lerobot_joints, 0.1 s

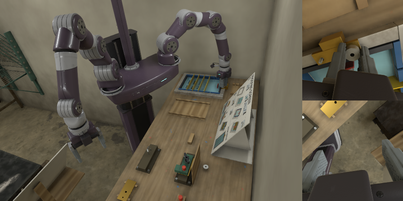R joints 43 24 7 115 0 34 -43, 322 -432 297, 0 0 -100, 0 -100 0, 94. L joints 75 50 42 72 3 15 -79, 161 562 50, 2 0 -100, 0 -100 0, 24. Torso joints 892. Base. Camera 956 -471 904, -71 39 -59, 57 81 -15
{"right_j1.pos": 43.0, "right_j2.pos": 24.4, "right_j3.pos": 7.4, "right_j4.pos": 114.6, "right_j5.pos": 0.0, "right_j6.pos": 33.7, "right_j7.pos": -43.0, "right_grip.pos": 100, "left_j1.pos": 75.5, "left_j2.pos": 50.2, "left_j3.pos": 42.1, "left_j4.pos": 72.3, "left_j5.pos": 3.4, "left_j6.pos": 15.1, "left_j7.pos": -78.7, "left_grip.pos": 26, "t1.pos": 891.9, "forward.pos": 0.0, "left.pos": 0.0, "turn_left.pos": 0.0}

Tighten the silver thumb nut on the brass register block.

{"right_j1.pos": 43.1, "right_j2.pos": 24.4, "right_j3.pos": 7.4, "right_j4.pos": 114.6, "right_j5.pos": 0.0, "right_j6.pos": 33.7, "right_j7.pos": -43.0, "right_grip.pos": 100, "left_j1.pos": 75.2, "left_j2.pos": 49.9, "left_j3.pos": 42.5, "left_j4.pos": 72.3, "left_j5.pos": 1.4, "left_j6.pos": 14.9, "left_j7.pos": -96.0, "left_grip.pos": 19, "t1.pos": 892.0, "forward.pos": 0.0, "left.pos": 0.1, "turn_left.pos": 0.0}
